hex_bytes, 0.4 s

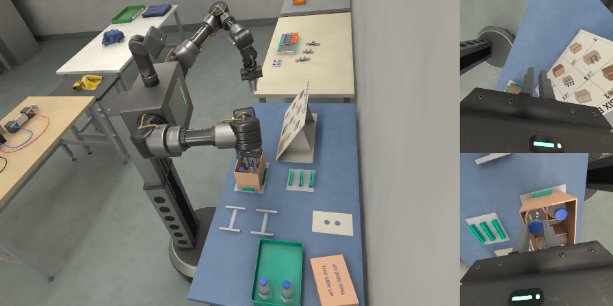R -79 1062 1012, 1 100 1, -97 0 24, 27. L -31 925 1445, 0 100 0, 100 0 6, 12. Base. Camera 1222, -12 69 72, 99 17 0

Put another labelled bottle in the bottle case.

8057FF997800800800FFF800800800800800800E3E800800800
